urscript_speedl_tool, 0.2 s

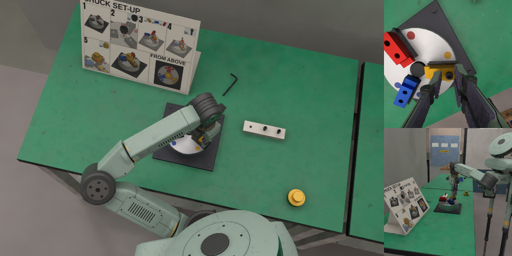R 55 1286 436, 0 100 0, 72 0 -70, 22. Base. Camera 2256, 1 94 34, 100 -1 0

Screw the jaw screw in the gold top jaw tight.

speedl(in_tool([-0.005, 0.003, 0.000, 0.00, 0.00, -2.23]), a=5)
rq_move(209)
set_base([0.000, 0.000, 0.00])
